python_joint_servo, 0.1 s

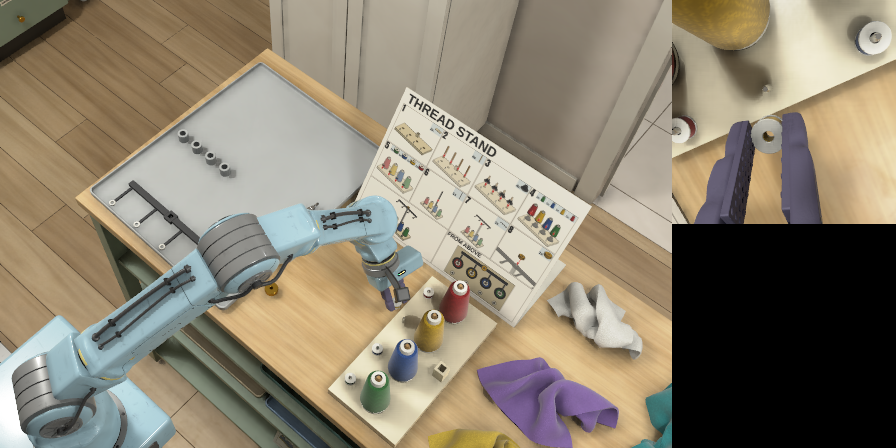R joints 28 50 16 83 -68 68 -81, 607 -273 71, -11 -45 -88, -97 23 0, 19. Torso joints 529. Base. Camera -21 -639 1464, 42 34 -84, 66 -75 2
arm.servo_j([0.486, 0.872, 0.288, 1.450, -1.193, 1.190, -1.419])
arm.gripper.move(0.019)
torso.move(0.529)
base.move(0.000, 0.000, 0.000)

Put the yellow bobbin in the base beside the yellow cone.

arm.servo_j([0.516, 0.883, 0.279, 1.433, -1.192, 1.180, -1.431])
arm.gripper.move(0.000)
